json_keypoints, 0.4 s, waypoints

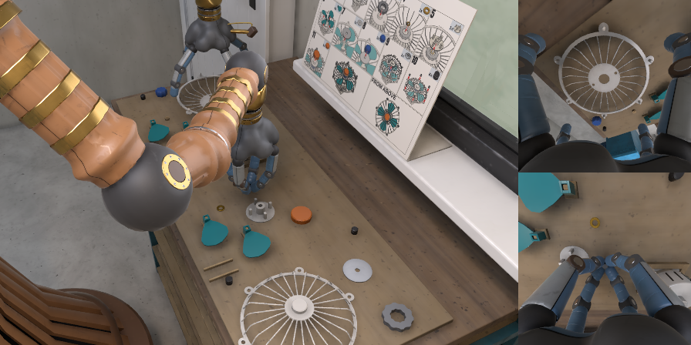R 578 -97 46, 0 0 -100, 71 71 0, 9, tips 0 -14 180, 16 -1 180, 0 15 180, -14 0 180. L 650 293 89, 0 0 -100, 26 -97 -1, 195, tips 0 127 168, 126 0 168, 0 -126 168, -126 0 168. Base. Camera 230 -881 819, 33 68 -65, 90 -43 0
{"right": {"points": [577.8, -97.0, 165.9, 567.6, -107.5, 45.9, 588.0, -87.1, 45.9], "thumb": [0.0, -13.7, 179.8], "index": [15.7, -0.7, 179.9], "middle": [0.2, 14.8, 180.2], "ring": [-13.6, -0.1, 180.1]}, "left": {"points": [650.1, 292.8, 208.8, 677.6, 189.3, 88.2, 621.6, 397.3, 89.4], "thumb": [0.0, 126.7, 168.1], "index": [126.3, 0.0, 168.0], "middle": [0.0, -126.2, 168.0], "ring": [-126.2, 0.0, 168.0]}, "base": [0.0, 0.0, 0.000]}

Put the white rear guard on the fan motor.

{"right": {"points": [514.4, -82.4, 170.4, 507.1, -89.6, 50.4, 521.5, -75.7, 50.4], "thumb": [0.0, -8.6, 177.3], "index": [10.6, 0.3, 176.9], "middle": [0.2, 4.8, 175.2], "ring": [-6.6, -0.1, 176.7]}, "left": {"points": [649.9, 292.7, 208.9, 677.3, 189.1, 88.4, 621.4, 397.2, 89.5], "thumb": [0.0, 126.7, 168.2], "index": [126.3, 0.0, 167.9], "middle": [0.0, -126.2, 167.9], "ring": [-126.2, 0.0, 167.9]}}
